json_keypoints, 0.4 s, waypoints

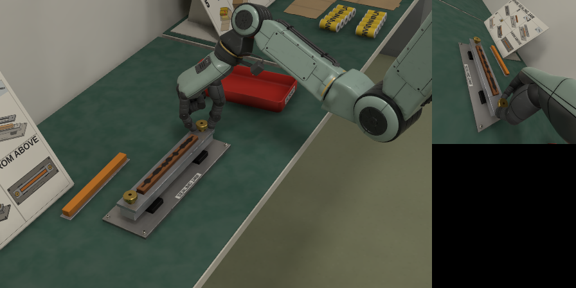R 618 145 923, 0 -1 -100, 53 85 -1, 10, tips 20 36 149, 21 76 149, 8 54 76, -13 51 67. Camera -263 871 1737, 60 -52 -61, -68 -74 -4
{"arm": {"points": [618.0, 145.9, 1042.8, 610.0, 132.2, 922.9, 626.2, 157.9, 922.7], "thumb": [19.8, 35.8, 148.5], "index": [20.7, 76.4, 149.4], "middle": [8.4, 54.1, 76.1], "ring": [-13.5, 51.4, 67.4]}}

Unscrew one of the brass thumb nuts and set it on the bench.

{"arm": {"points": [619.1, 145.2, 1044.6, 615.7, 135.6, 924.6, 621.7, 154.7, 924.5], "thumb": [19.7, 50.5, 144.5], "index": [22.7, 63.3, 145.6], "middle": [8.3, 53.3, 76.7], "ring": [-13.4, 50.5, 68.0]}}
